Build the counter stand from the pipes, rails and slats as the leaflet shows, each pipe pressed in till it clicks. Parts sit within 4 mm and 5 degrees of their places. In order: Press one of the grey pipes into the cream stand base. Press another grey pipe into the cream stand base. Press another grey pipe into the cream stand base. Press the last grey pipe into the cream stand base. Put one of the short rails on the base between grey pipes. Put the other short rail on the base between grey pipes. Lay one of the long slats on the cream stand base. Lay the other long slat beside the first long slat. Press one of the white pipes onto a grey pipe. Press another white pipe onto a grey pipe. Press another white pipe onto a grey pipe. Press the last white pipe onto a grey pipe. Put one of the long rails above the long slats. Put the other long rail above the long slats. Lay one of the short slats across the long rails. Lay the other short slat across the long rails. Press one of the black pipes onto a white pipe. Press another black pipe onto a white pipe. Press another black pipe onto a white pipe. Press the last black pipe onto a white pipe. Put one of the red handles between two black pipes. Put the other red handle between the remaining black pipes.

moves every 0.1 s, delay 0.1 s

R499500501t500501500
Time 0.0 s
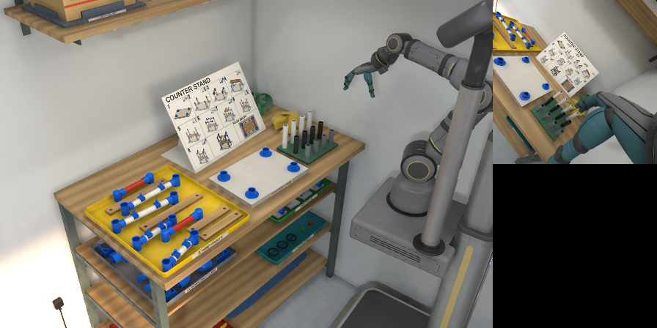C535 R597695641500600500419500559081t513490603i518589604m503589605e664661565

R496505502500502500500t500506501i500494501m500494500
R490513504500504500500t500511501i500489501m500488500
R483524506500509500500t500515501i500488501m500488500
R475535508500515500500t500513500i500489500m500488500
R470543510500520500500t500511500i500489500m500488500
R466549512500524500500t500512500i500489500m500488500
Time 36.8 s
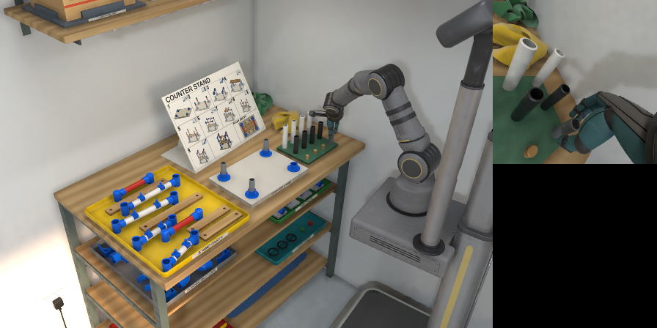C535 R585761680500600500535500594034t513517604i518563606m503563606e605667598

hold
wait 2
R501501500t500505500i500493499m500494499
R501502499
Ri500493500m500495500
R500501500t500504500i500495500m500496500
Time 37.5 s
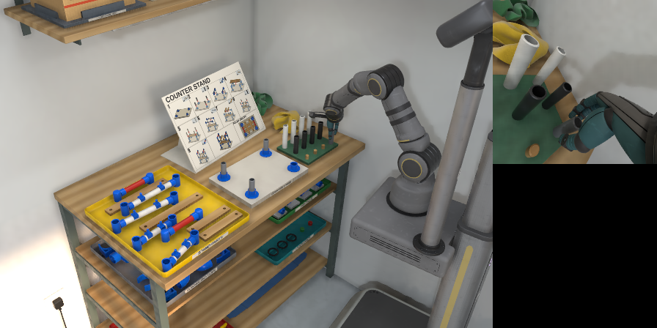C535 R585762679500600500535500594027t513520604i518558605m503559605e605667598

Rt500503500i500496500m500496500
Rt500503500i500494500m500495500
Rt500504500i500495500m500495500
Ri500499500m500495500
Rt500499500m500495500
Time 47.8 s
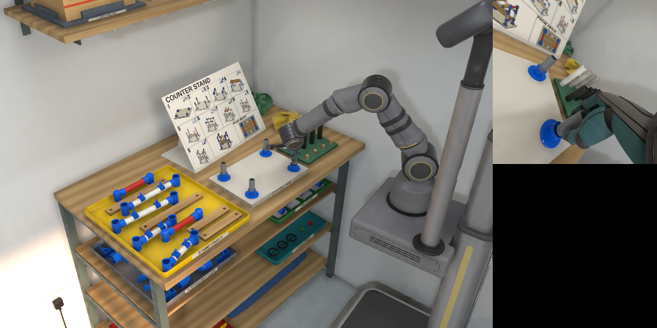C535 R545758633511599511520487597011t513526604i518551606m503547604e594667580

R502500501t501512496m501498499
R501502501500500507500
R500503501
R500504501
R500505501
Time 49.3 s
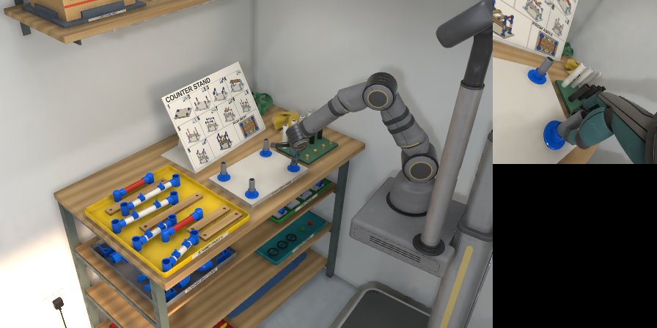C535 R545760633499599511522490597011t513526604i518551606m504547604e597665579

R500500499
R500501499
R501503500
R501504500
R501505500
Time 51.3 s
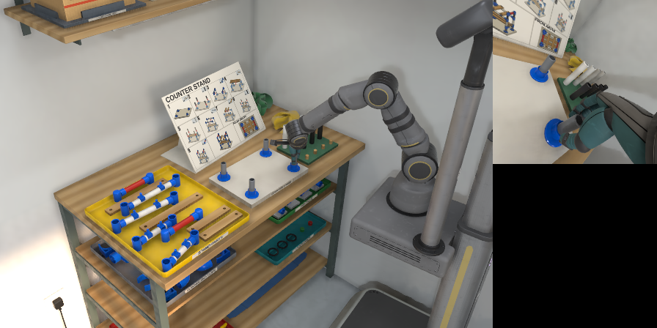C535 R545759633500600502522498598028t513519604i518561605m504558605e598665581

R500498501m500502500
Rm500501500
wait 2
R501500502t500502500i500499500m500498500
R501501502t500505500i500496500m500496500
Rm500496500
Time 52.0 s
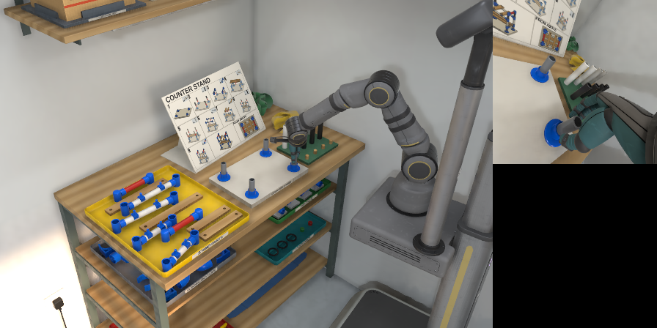C535 R545759633500600501522499598027t513519604i518560605m504559605e599664581

Rt500504500m500496500
Rt500504500i500497500m500496500
Ri500497500m500496500
Rt500503500i500497500m500496500
Rt500504500i500496500m500496500
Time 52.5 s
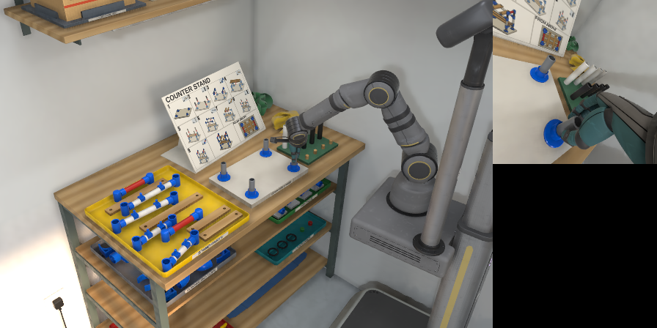C535 R545759633500600501522499598016t513525604i518555605m504553605e599664581

Rt500499500i500501500m500496500
Rm500495500
Rt500504499i499498500m500500499
Rt501511497i499494499m500500499
Rt501509498i499496499
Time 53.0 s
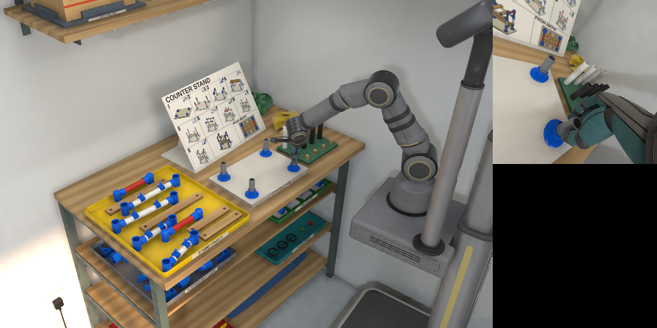C535 R545759633500600501522499598015t513524605i518555605m503549605e599664581

R500501501t500506499i500497499
R501502501i500496499m500498499
Rt500506499i500495499
R501503500
hold
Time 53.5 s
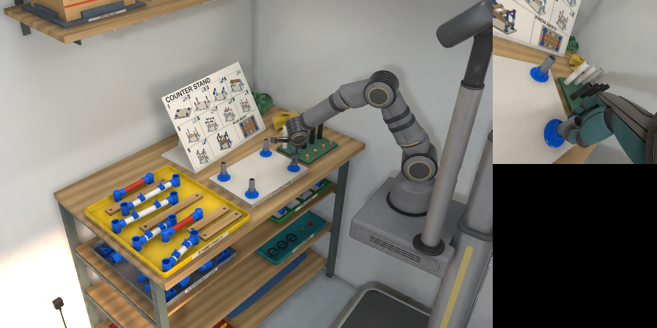C535 R545759633500600501522499598013t513527605i518553605m503551605e599664581

Rt501507498
Rt501508498
R501501501m500498500
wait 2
Rt500504499i500498499m500499499
R501500501t499500500i499500500m500500499
Rt500499500i500501500m500501500
R500499501t500498500i500502500m500502500
R500498501t500498500i500503500m500503500
R500496501t500497500i500503500m500504500
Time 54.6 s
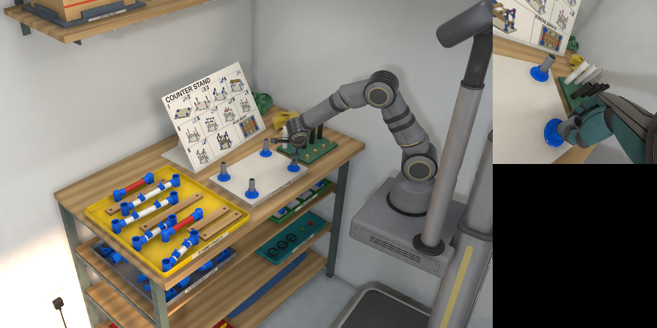C535 R545759633500600501522499598016t512525605i518555605m503551605e599664581

R500488501t500494499i500506500m500508500
R500478500t500495500i500504500
R500469500i500502500m500505501
R500465501
R500473501
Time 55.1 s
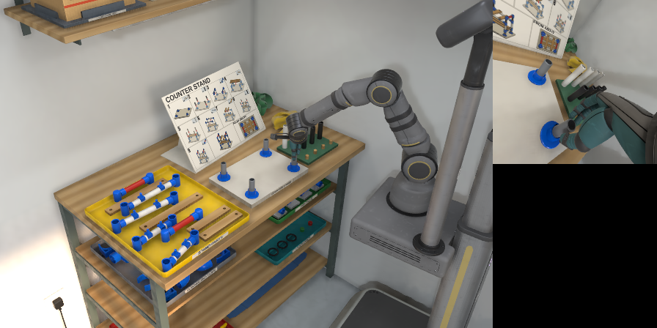C535 R545753633500600501522499598029t512519605i518560605m503560605e602662580

hold
hold
hold
R500499500
hold
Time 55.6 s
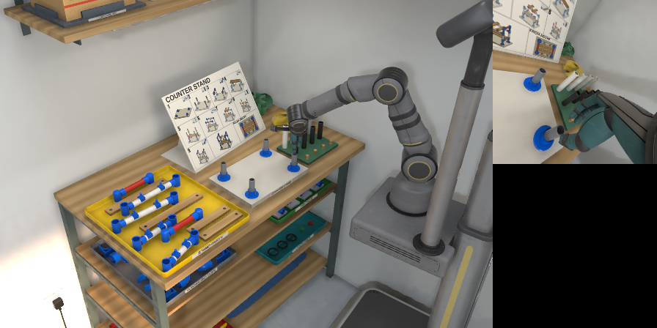C535 R545747633500600501522499598029t512519605i518560605m503560606e604661580

hold
B503506499
B508515496
B514527493
B520537491
B524546490
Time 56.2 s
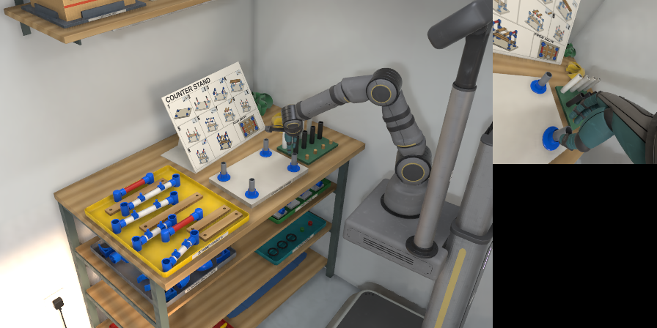C535 R539747631500600500523500597029t512519605i518560605m503560606e599661578

B528553488
B531557486
B532560485
B532560486
B531558486
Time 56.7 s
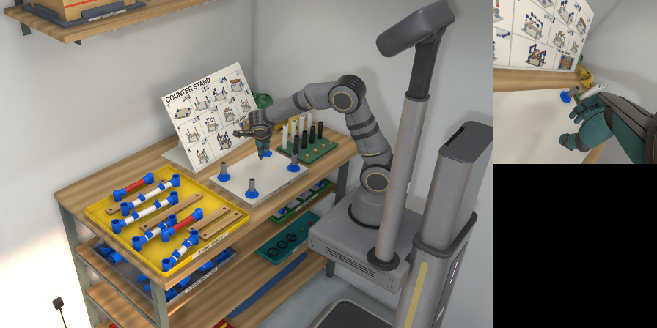C535 R513747622500600500528500596029t512519605i518560605m503560606e572661567

B529553487
B525547489
B520539491
B515529493
B509518496
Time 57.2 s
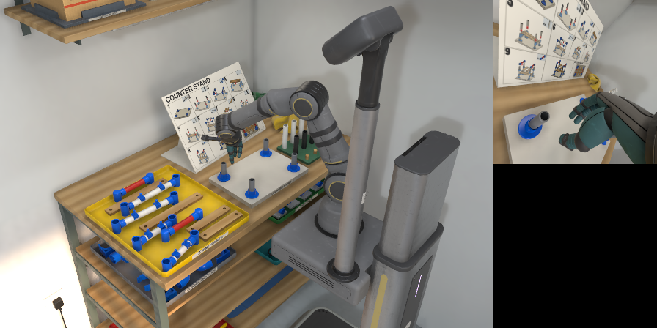C535 R490748616500600501531499595029t512519605i518560605m503560606e545661557

hold
hold
hold
hold
hold
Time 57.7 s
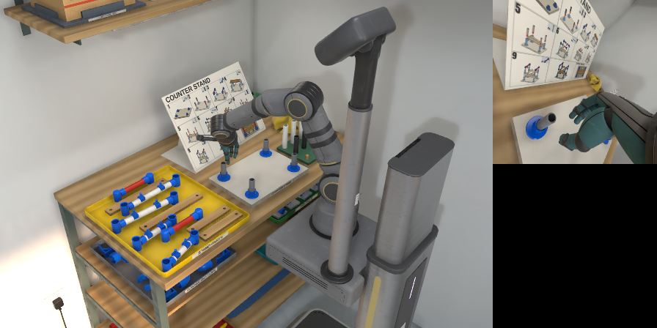C535 R487747615500600501532499595029t512519605i518560605m503560606e540661556

hold
R497500491500497500500
R493501479500493500500
R488503464500486500500
R484504453500481500500
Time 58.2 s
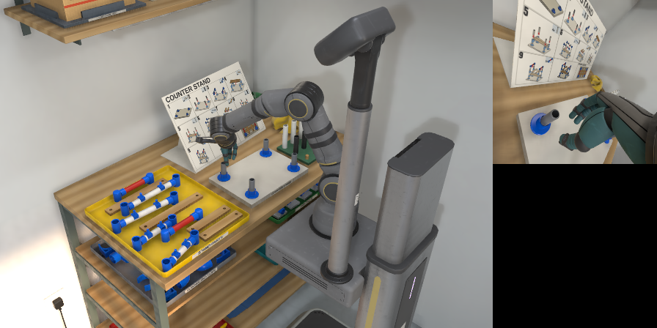C535 R486748610500600501526499596029t512519605i518560605m503560606e542660554

R481504446500477500500
R478502443500475500500
R477502442499473500500
R476503441499473500500
R476505440499473500500
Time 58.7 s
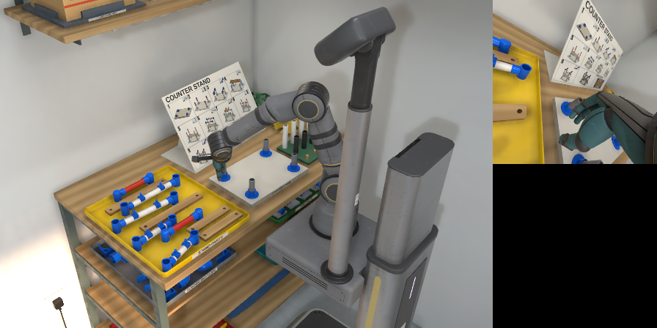C535 R478749589500600501494499600029t512519605i518560605m503560606e545658549

R477507440500473500500
R477507439500473500500
R478505439500473500500
R477505440499473500500
R476504440499473500500
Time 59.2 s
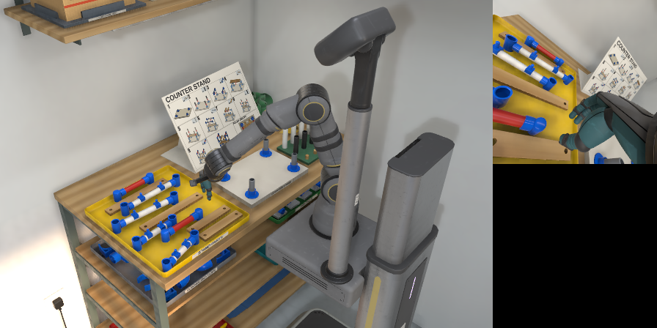C535 R469751566500600501460499592029t512519605i518560605m503560606e545658545

R475503441499473500500
R476503440499473500500
R478503440500473500500
R479504439500473500500
R479506440500474500500
